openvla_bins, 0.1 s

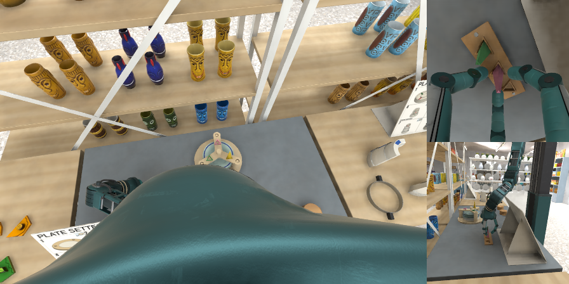R -324 237 866, 0 45 89, -76 58 -30, 34, tips 0 -25 152, 21 12 152, -22 13 152. Base. Camera 932, 0 -45 -89

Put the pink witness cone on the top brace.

128 128 128 128 128 128 45 128 129 128 128 128 128 128 128 128 128 128 128
